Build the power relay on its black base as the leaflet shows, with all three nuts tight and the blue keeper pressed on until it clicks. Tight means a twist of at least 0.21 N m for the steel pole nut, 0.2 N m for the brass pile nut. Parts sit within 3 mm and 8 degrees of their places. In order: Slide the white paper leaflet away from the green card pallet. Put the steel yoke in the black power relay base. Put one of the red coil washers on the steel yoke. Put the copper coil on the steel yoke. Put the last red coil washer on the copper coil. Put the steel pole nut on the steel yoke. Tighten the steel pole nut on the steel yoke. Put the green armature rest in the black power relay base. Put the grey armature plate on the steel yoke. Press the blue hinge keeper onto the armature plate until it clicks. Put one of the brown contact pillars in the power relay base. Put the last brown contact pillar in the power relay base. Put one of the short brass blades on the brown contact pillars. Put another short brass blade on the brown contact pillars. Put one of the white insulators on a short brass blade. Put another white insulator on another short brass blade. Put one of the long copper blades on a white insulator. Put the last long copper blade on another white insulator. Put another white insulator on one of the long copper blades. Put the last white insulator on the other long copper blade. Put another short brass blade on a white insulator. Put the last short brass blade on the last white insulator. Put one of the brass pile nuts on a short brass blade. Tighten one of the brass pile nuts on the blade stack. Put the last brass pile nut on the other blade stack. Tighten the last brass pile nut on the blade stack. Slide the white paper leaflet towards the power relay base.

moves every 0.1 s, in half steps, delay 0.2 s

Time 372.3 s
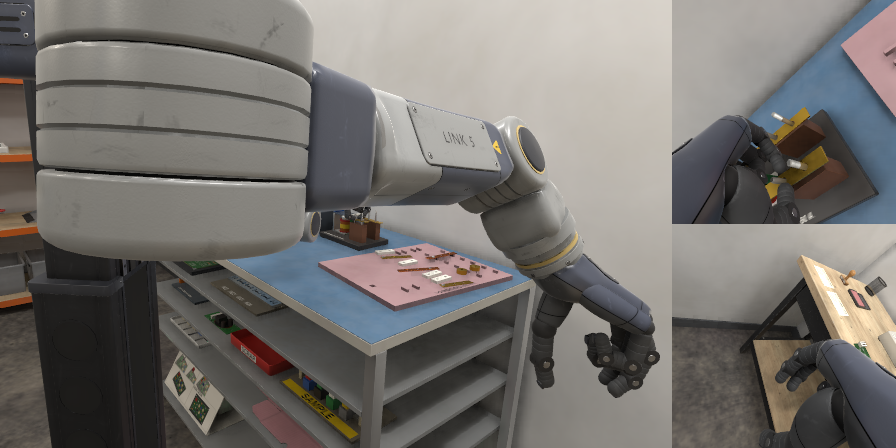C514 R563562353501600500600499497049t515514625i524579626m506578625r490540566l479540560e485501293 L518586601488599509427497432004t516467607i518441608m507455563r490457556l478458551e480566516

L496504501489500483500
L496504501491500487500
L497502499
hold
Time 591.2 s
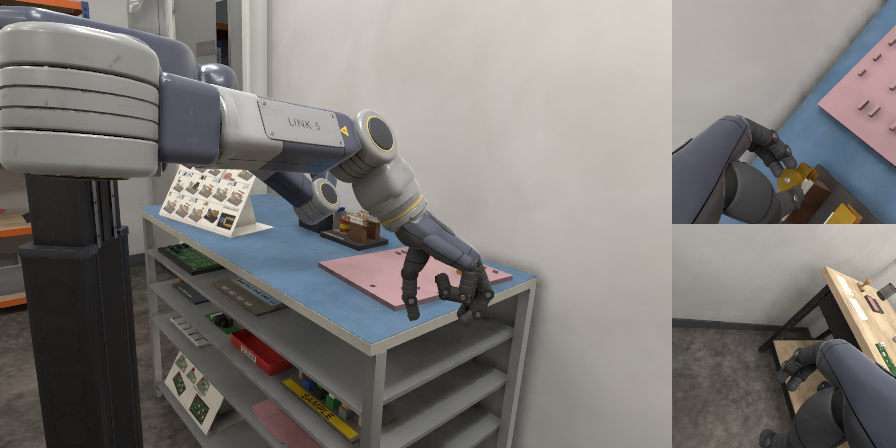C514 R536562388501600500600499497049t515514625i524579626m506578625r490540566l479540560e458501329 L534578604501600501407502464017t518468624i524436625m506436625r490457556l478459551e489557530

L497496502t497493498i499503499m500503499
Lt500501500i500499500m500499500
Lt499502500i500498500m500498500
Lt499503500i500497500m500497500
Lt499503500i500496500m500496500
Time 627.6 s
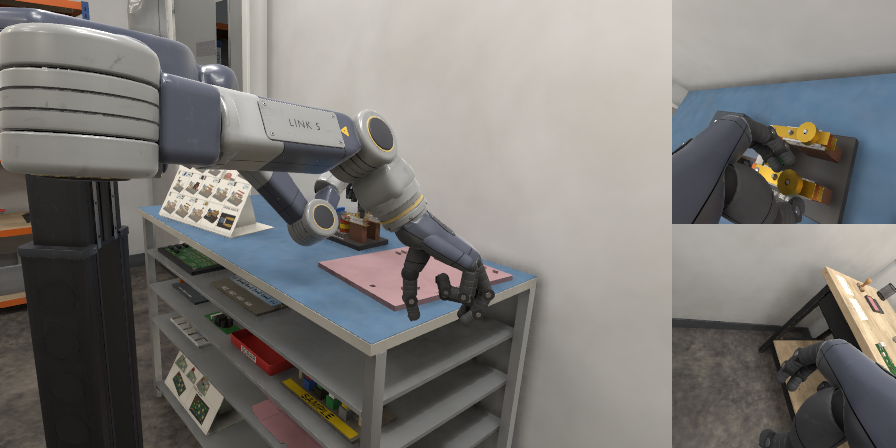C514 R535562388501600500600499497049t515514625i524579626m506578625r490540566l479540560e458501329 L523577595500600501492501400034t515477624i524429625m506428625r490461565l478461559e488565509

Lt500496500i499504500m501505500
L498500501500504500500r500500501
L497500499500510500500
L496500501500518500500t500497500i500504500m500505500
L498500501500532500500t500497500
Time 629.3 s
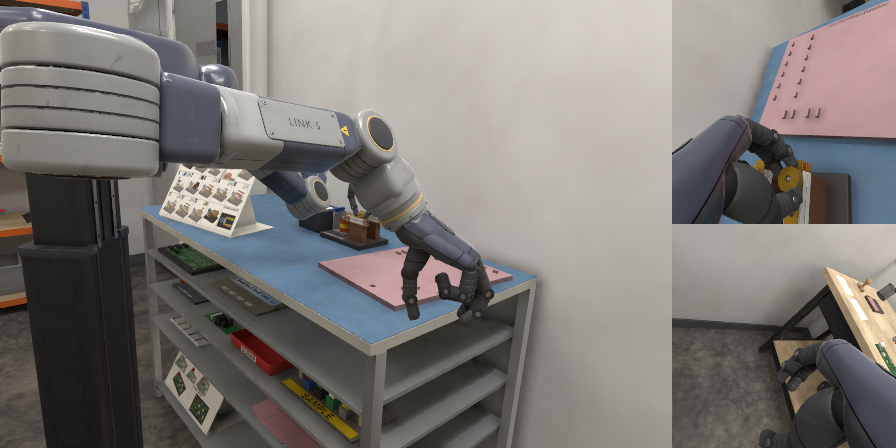C514 R536562388501600500600499497049t515514625i524579626m506578625r490540566l479540560e458501329 L522578595501600500406501534017t516469624i525436625m506438625r490460559l479461554e483556541

Lt499498499i499502499m500501499
Li499504499m500502499r499498500
Lt499493498i499506498m500504498r499498500l500499500
L496496501t500487497i498509498m500507498
Lt500482495i498511497m500509497r500499499l500499499
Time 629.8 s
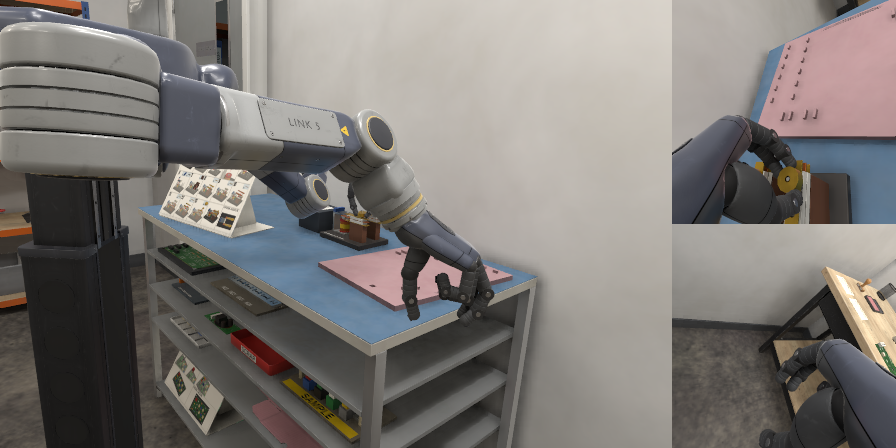C514 R536562388501600500600499497049t515514625i524579626m506578625r490540566l479540560e458501329 L522578595501600499406501534018t515469624i524435625m506437625r490458557l478459552e483556541

Lt501479493i498513496m500511496
Lt501479492i498514495m500512495
Lm500511495r500499499
Lt500483494i497512496m500510496
L497496499500496500500t500492497i498506498m500505498
L496496501500492500500t500501500i500499500m500500501r500501500
L496496501500462500500t500501500i500498500m500498500e509516467
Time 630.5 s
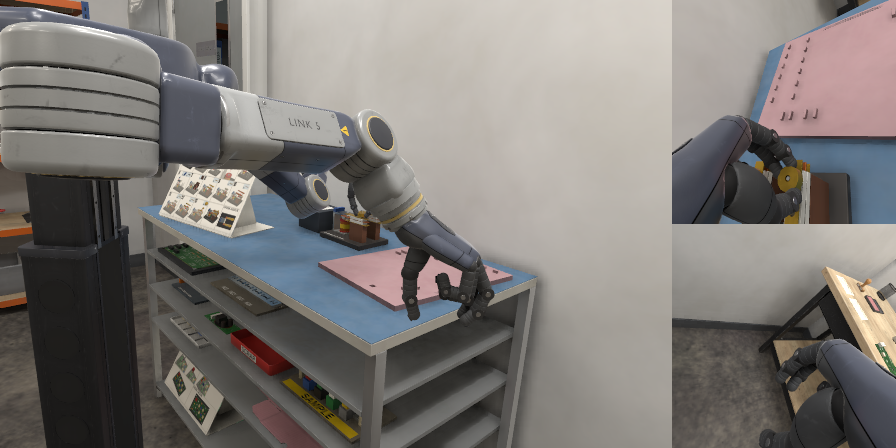C514 R536562388501600500600499497049t515514625i524579626m506578625r490540566l479540560e458501329 L522578595501600499405501532018t515469624i524435625m506437625r490457556l478458551e483556541

L497498499500416500500t500503500i500497500m500497500
L498498497500390500500t500504500i500497500m500496499
L499498496501384502500t500506500i500495500m500494500r500501502l500501502
L501500497501384502500i500497500m500495500r500501506l500501503e504528410
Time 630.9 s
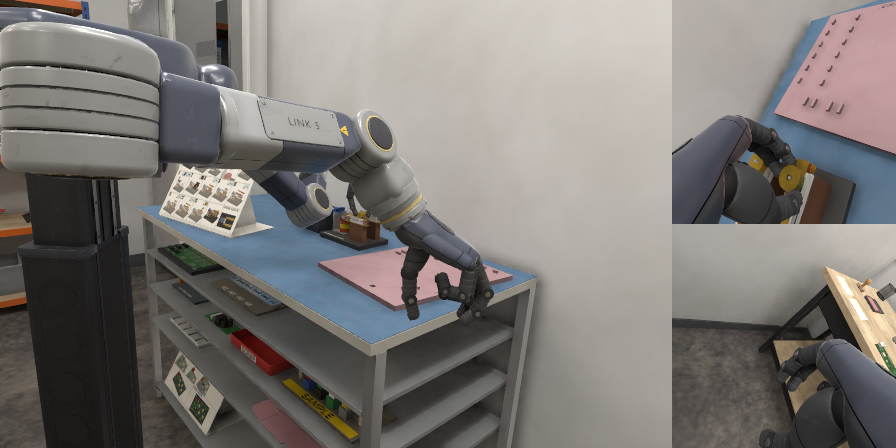C514 R535562388501600499600499497049t515514625i524579626m506578625r490540566l479540560e458501329 L522578596501600500402501479024t515472624i524432625m506434625r490458556l478458551e484563528

L501500497500384500500t500504501r500501506l501503504
L501498497500384500500i499500500r500501503l501501505
L502498499501384502500r500500502
L503498501504416502500r500500502l500500503
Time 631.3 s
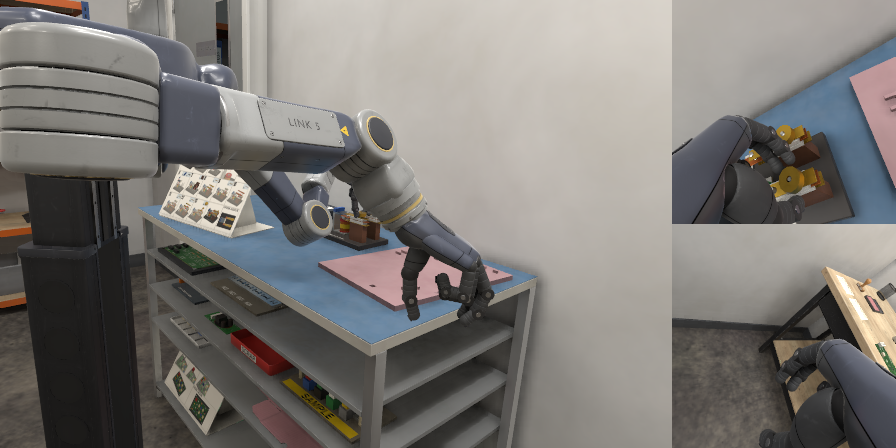C514 R536562388501600500600499497049t515514625i524579626m506578625r490540566l479540560e458501329 L522578595501600500455500411033t515477624i524429625m506429625r490459562l479461555e486567511

L503498501504464502500r500500502
L500498500501492502500r500500502l500500502
Lr500500502
hold
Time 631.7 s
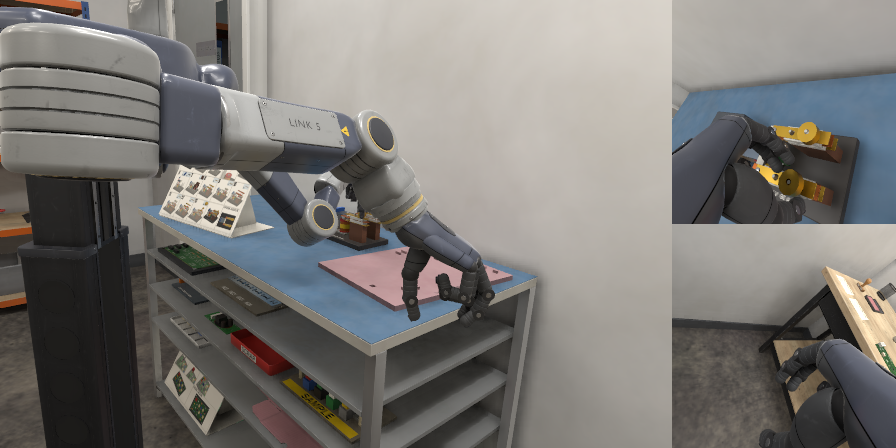C514 R536562388501600500600499497049t515514625i524579626m506578625r490540566l479540560e458501329 L523577595500600502492502400034t515478625i524429625m506429625r490459564l478461559e488565508

hold
hold
L500502500
hold
L499500498
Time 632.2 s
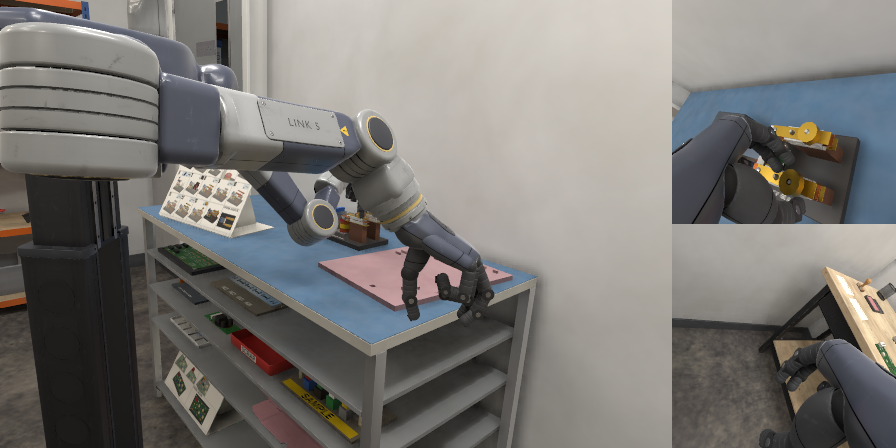C514 R536562388501600500600499497049t515514625i524579626m506578625r490540566l479540560e458501329 L523577595500600502492502400034t515478625i524429625m506429625r490459566l478461560e488565508

hold
hold
L497500499499504498500t500494500i500505500m500505500
L497498499499508498500
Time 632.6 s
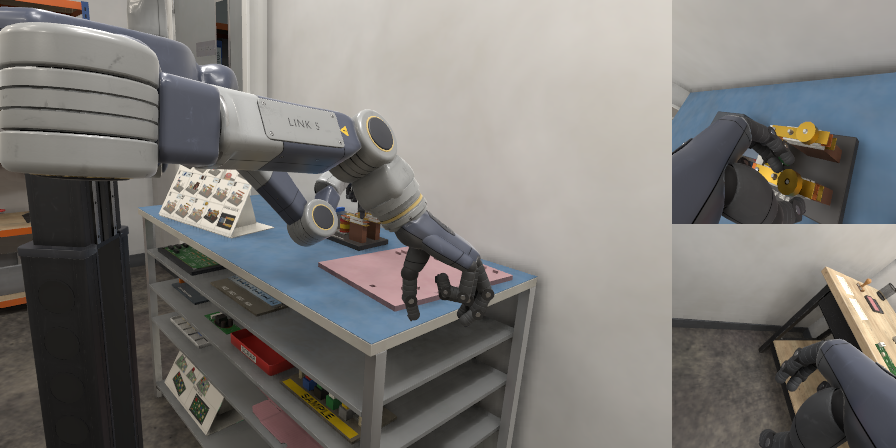C514 R536562388501600500600499497049t515514625i524579626m506578625r490540566l479540560e458501329 L523577595500600502491502400034t515478625i524429625m506429625r490459566l478461560e488565508

L497498499500516500500i500505500
L497498499500530500500t500496500i500505500m500504500
L497500502500562500500t501490498i500505499m500504499l501500499
L497500502500594500500t502475491i499512496m500512495r500500497l501500498
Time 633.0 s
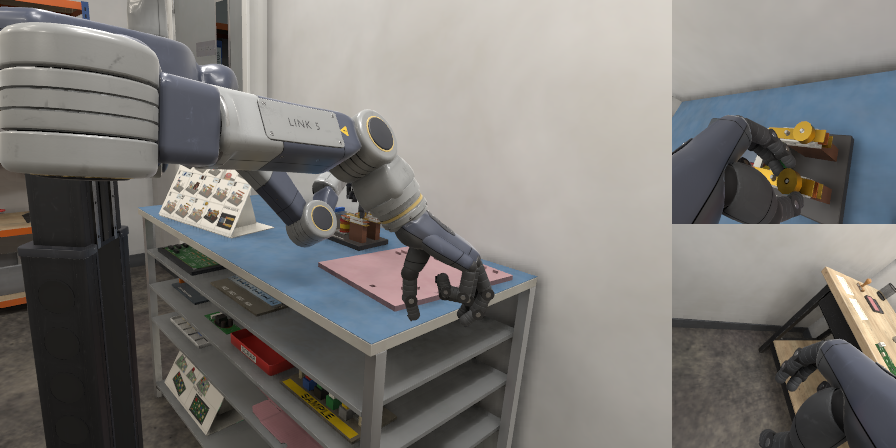C514 R536562388501600500600499497049t515514625i524579626m506578625r490540566l479540560e458501329 L523577595500600502478502402023t515472625i524434625m506434625r490459566l478461560e487566509

L497500502500606500500t503466485i498515494m500516493l501500497
L496498505499610498500t501470486i498513495m500514493
L496498505499612498500t500472488i498512496m499514494r500500497l500500497e505470579
L496498505499610498500t499475490i498511497m499512495
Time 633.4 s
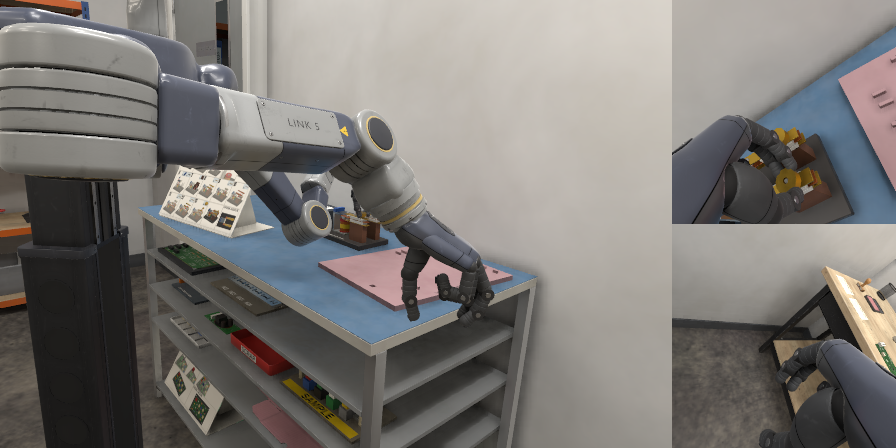C514 R535562388501600500600499497049t515514625i524579626m506578625r490540566l479540560e458501328 L523578594500600501416500445016t518468624i524438624m506436625r490459563l479461557e484566520

L499498506499610498500t498478492i498509497m499511496r500500497l500500498
L499498506501604497500t497481494i498507498m500509497r500500497l500499498
L496498505501564497500t496485495i499505498m500506498l500499498
L498498504499522498500t496488496i499504499m501505498r500499497l500499498
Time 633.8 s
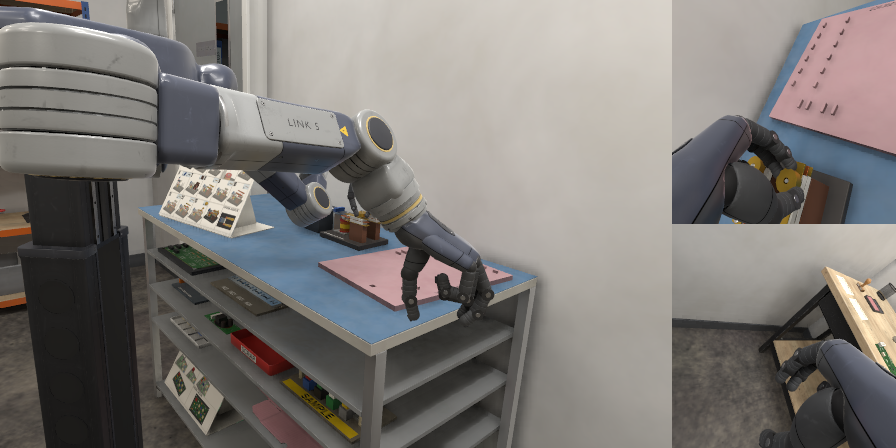C514 R535562388501600500600499497049t515514625i524579626m506578625r490540566l479540560e458501329 L522578595501600500403501525017t518469624i523438625m505437625r490459560l479460554e484558538

Lt495491497i500504499m501505498l500499498
hold
L498500501500500500500t495487496i499506498m500507497r499499499
Lt496487496l500499499
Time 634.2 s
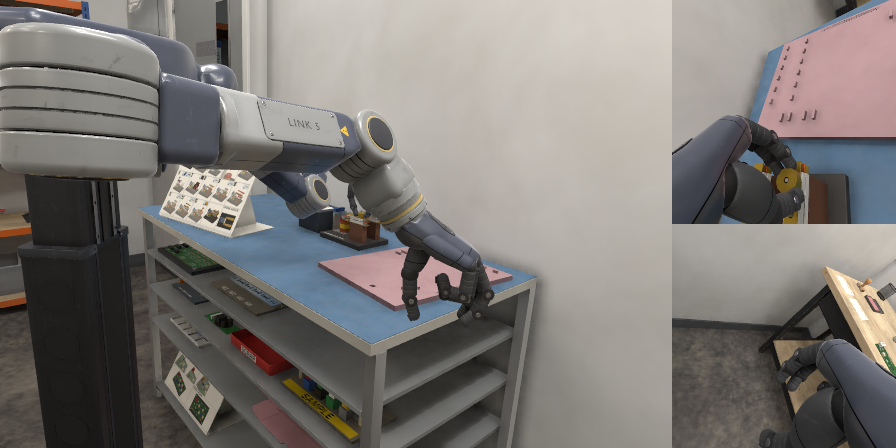C514 R536562388501600500600499497049t515514625i524579626m506578625r490540566l479540560e458501329 L522578595502600500406502534018t517469624i524437625m507435625r490459557l478459552e483556540

Lr499499499
Li499505499r500499499
Lt498489497i499504499m499506498
L499498503500494500500t499495499i500502500m500503499
L499498503500484500500t500501500i500499500m500499500r500501501
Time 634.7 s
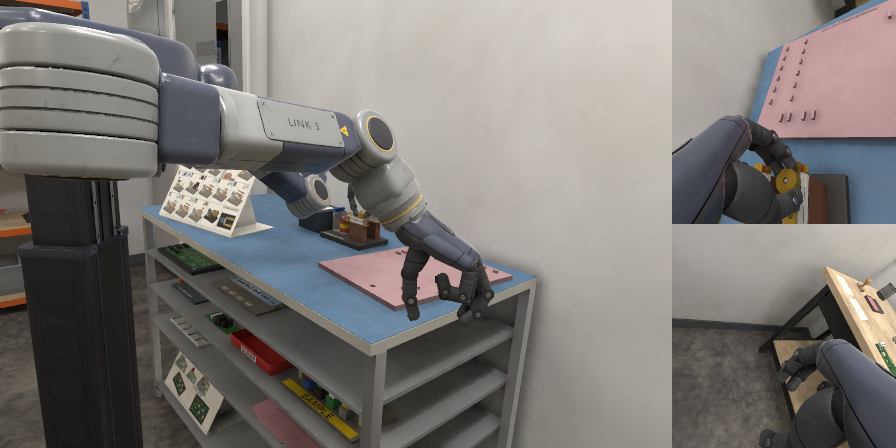C514 R535562388501600500600499497049t515514625i524579626m506578625r490540566l479540560e458501329 L522578595502600500406502535018t516469624i524437625m507435625r490457556l478458551e483556540

L499500503500450500500t500502500i500498500m500498500
L499500503498408501500t500503500i500497500m500497500
L499500498498388501500t500503500i500497500m500496500
L498498497500384500500t499506500i500495500m500496500r500500503l500500502e505536407
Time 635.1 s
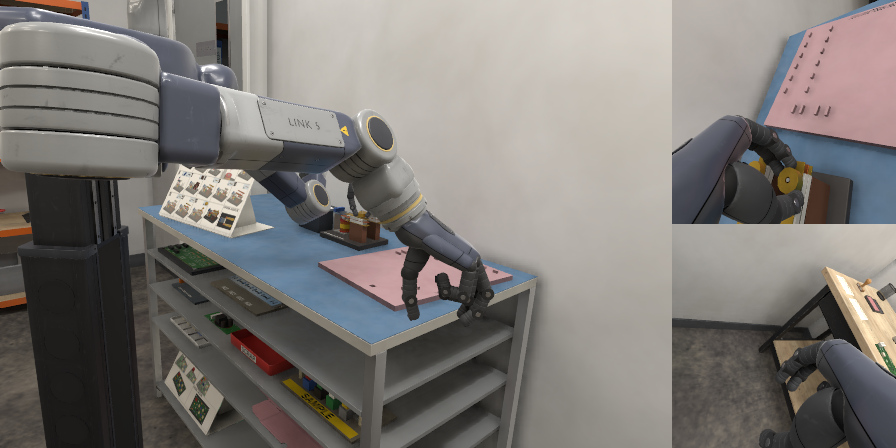C514 R536562388501600499600499497049t515514625i524579626m506578625r490540566l479540560e458501329 L522578595502600500400502497023t516472624i524434625m506433625r490458557l478458551e484561532

L498498497501384502500t499506500m500497500r500501504l501502505
L501498497501384502500t499504500r500501503l501503505
L502500499501382502500r500501506l501502505
L502500499501386502500l500500503
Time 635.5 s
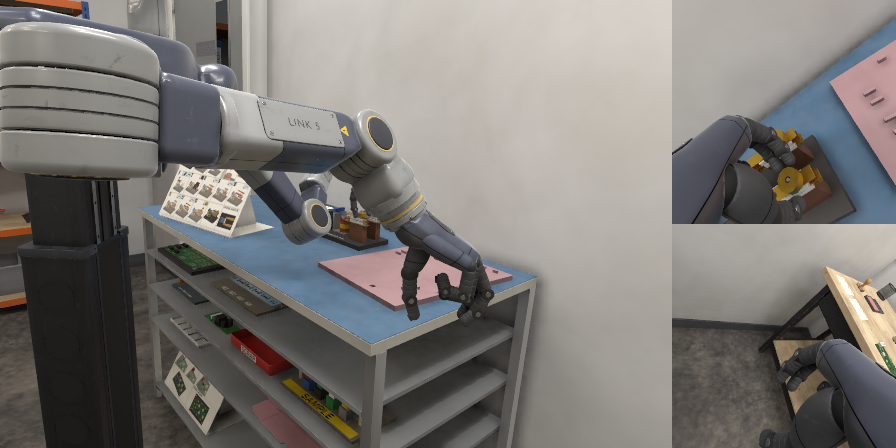C514 R536562388501600500600499497049t515514625i524579626m506578625r490540566l479540560e458501329 L522578595501600501439501420034t515478624i524429625m507429625r490459560l479460555e484568514

L501498502503424501500r500500504l500500503
L500498500503470501500r500500502
Lt500499500
Lr500500501
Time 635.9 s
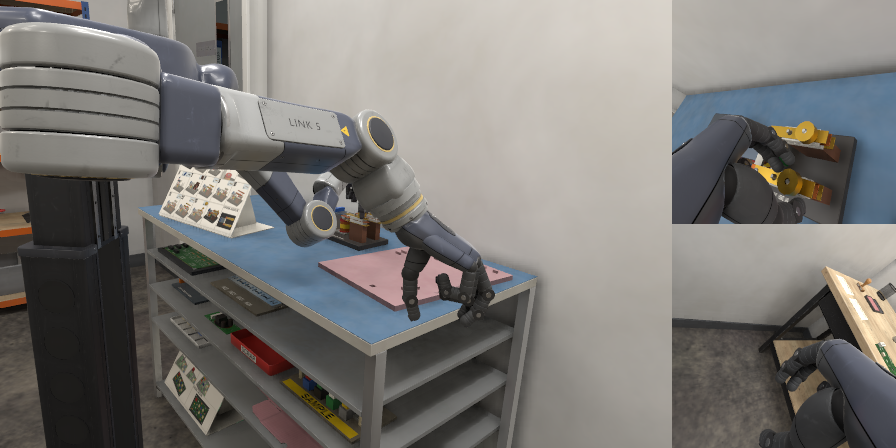C514 R536562388501600500600499497049t515514625i524579626m506578625r490540566l479540560e458501329 L523578595501600502492502400034t515478624i524429625m507429625r490460565l478461559e487566508

hold
L498498501
Lt500495500i500504500m500505500
L498498501500504500500
L497500499498512501500i500504500m500505500
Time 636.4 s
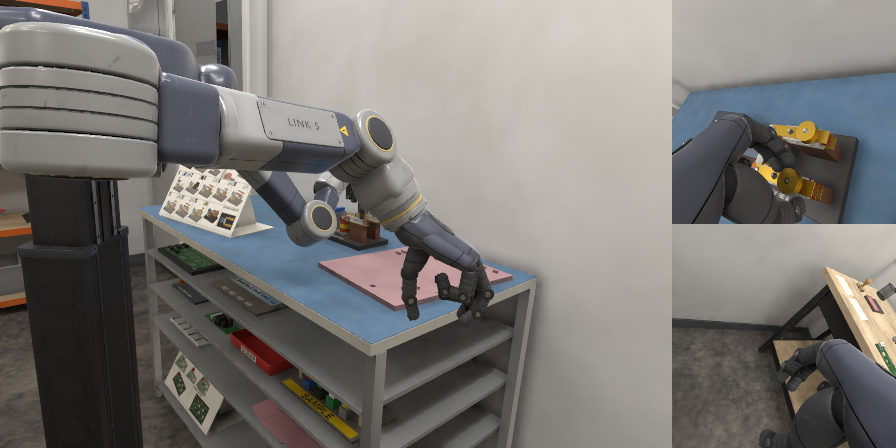C514 R536562388501600500600499497049t515514625i524579626m506578625r490540566l479540560e458501329 L523577595500600502492502400032t515477624i524430625m507430625r490460566l478461559e488565508

L497500499500520500500t500496500i500505500m500505500
L497500499499538498500i499501500m500501500
L497500499497572499500t501485496i499506498m499507497r500500498l501500499
L496500501500600500500t502472489i498512496m499513494r500500497l501500497
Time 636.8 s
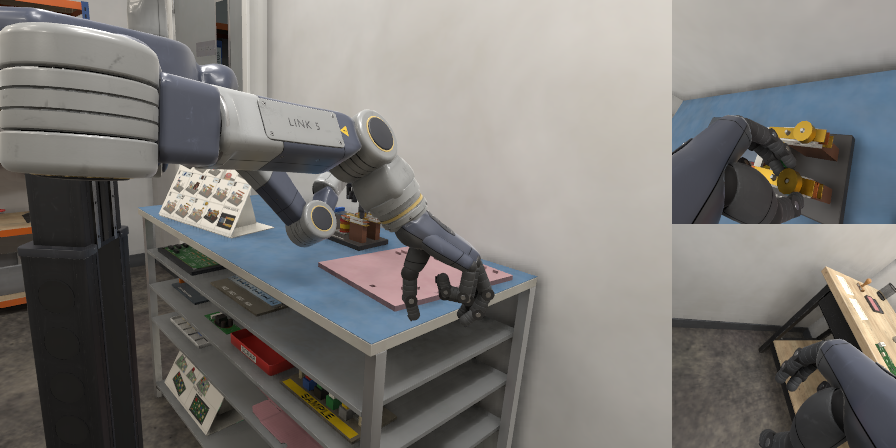C514 R536562388501600500600499497049t515514625i524579626m506578625r490540566l479540560e458501329 L523578595500600502479502402022t515472624i524435625m507435625r490460566l478461559e486567509

L495498503502610499500t503466484i498516494m499517492
L496498505499610498500t502468486r500500497
L498496504499610498500i498515495m499517493r500500497l500500498e506466580
L499496506499610498500t500472488i498514496m500515494l500500498
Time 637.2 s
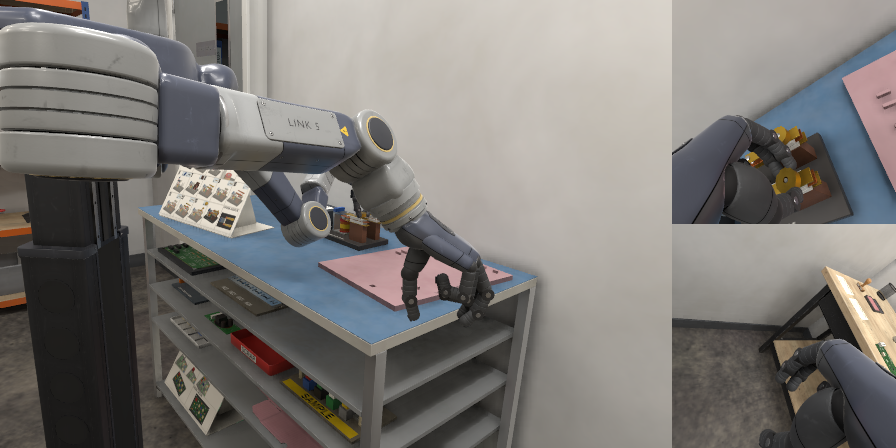C514 R535562388501600500600499497049t515514625i524579626m506578625r490540566l479540560e458501328 L523578594500600501419501442016t518468623i524437624m506436624r490460563l479461556e484566521

L501496504499610498500t499475490i498512496m500513495r500500497l500499498
L498496504501594497500t497479492i498509497m501509496l500499498
L498496504501550497500t496484494i499506498m500507497r500499497l500499498
L499496503499514498500t495489497i499504499m500505498l500499498
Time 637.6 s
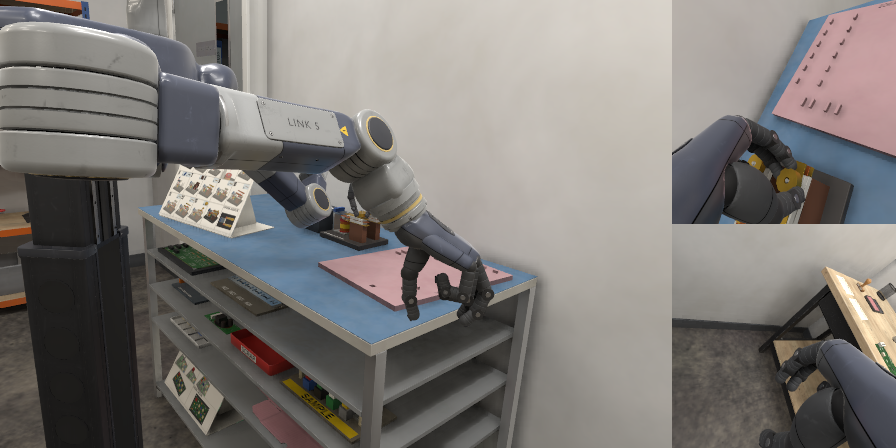C514 R535562388501600500600499497049t515514625i524579626m506578625r490540566l479540560e458501329 L522578595501600500402501520017t518469624i524438625m506437625r490460560l479460554e483557539

Lt494492497i499503499m500504498r500499498l500499498
Lt495491497i499504499m500505498
L498500501500500500500t496490497r499499499
hold
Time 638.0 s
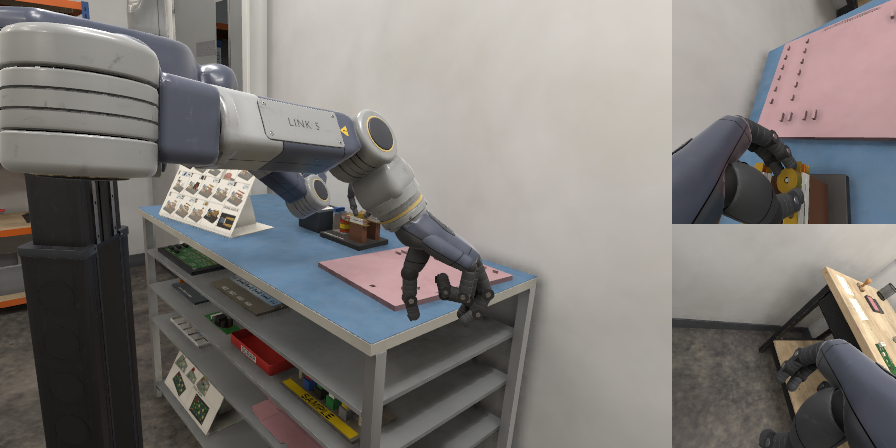C514 R536562388501600500600499497049t515514625i524579626m506578625r490540566l479540560e458501329 L522578595502600499406502534019t517470624i523437625m507436625r490459557l478459552e483556541

L498498501
Lr500498499
L498498501500498500500t498493498i500502499m500504499r500499499
L498498504500492500500t499498500i500501500m500501500r500501500
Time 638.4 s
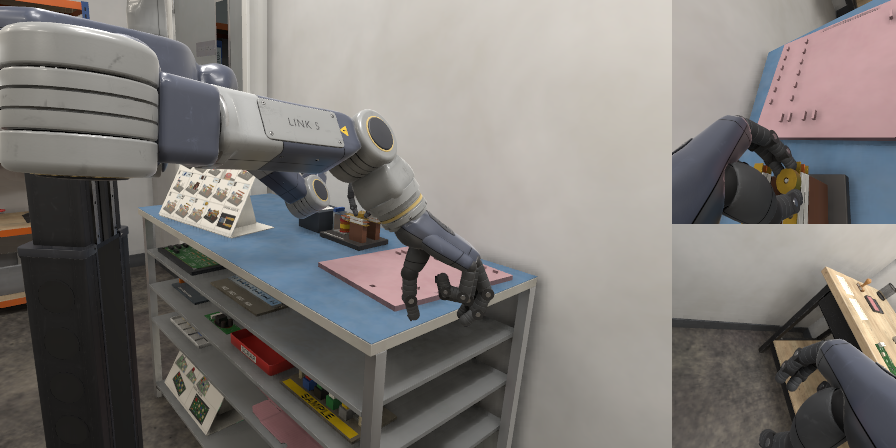C514 R536562388501600500600499497049t515514625i524579626m506578625r490540566l479540560e458501329 L522578595502600499406502534019t516470624i524437625m507436625r490458557l478458551e483556541

L498498504501478502500t500501500i500499500m500499500r500501500
L499498503501438502500t500502500i500498500m500498500
L500500500498400501500t500504500i500497500m500497500
L498500497500386500500t500504500i500496500m500495500r500500501l500500501
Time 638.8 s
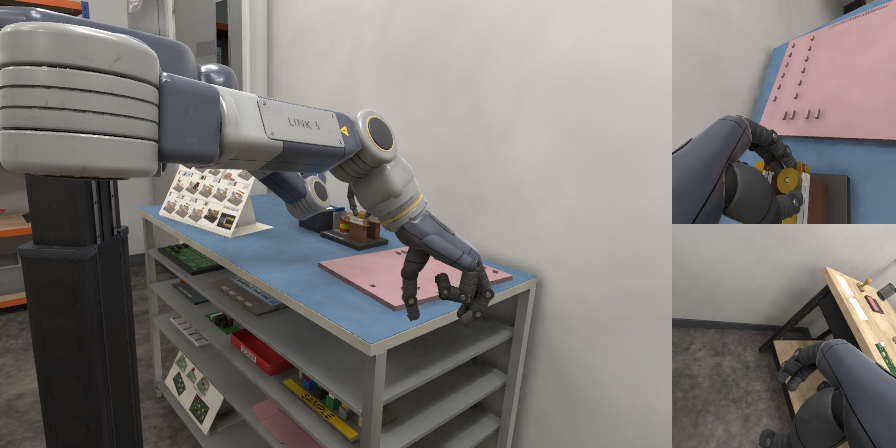C514 R536562388501600500600499497049t515514625i524579626m506578625r490540566l479540560e458501329 L522578595501600500402501521022t516471624i524435625m507434626r490458556l478458551e483560536

L498498497500384500500t500505500i500495500r500500503e503534408
L498498497500382500500r500501503l501502505
L501498497501382502500r500501507l500501503
L502498499501384502500l501503504
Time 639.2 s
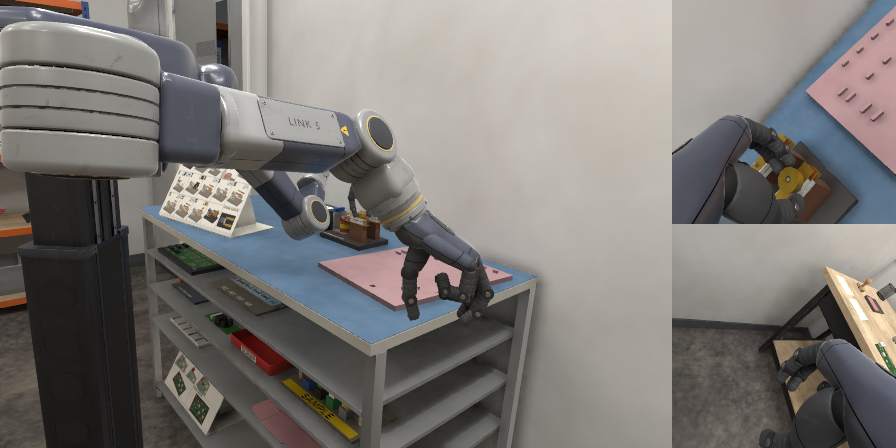C514 R535562388501600499600499497049t515514625i524579626m506578625r490540566l479540560e458501329 L522578595501600500421501439031t515476624i524430625m507430625r490458558l478459552e484567517

L502498499501396502500l501502503
L502498499503438501500r500500502
L500498500r500500502l500500502
L498500501499496503500
